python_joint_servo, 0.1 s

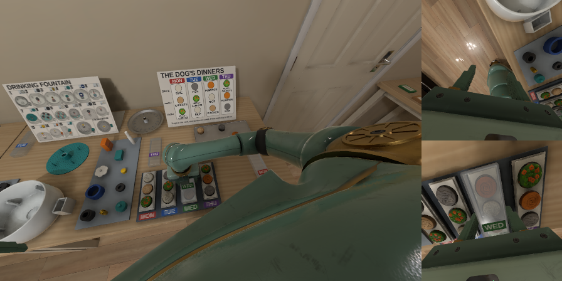R joints 41 24 -73 107 82 -117 135, 331 -74 57, 0 0 -100, -39 -92 0, 58. L joints 103 81 -125 112 -121 79 -147, 349 432 160, 0 0 -100, 40 -91 0, 69. Torso joints 458. Base. Camera 94 -40 637, 50 -32 -80, -54 -84 0
right.servo_j([0.711, 0.421, -1.270, 1.861, 1.439, -2.035, 2.351])
right.gripper.move(0.058)
left.servo_j([1.800, 1.420, -2.179, 1.957, -2.105, 1.375, -2.557])
left.gripper.move(0.069)
torso.move(0.458)
base.move(0.000, 0.000, 0.000)

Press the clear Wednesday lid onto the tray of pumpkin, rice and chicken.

right.servo_j([0.699, 0.419, -1.270, 1.845, 1.414, -2.015, 2.330])
right.gripper.move(0.048)
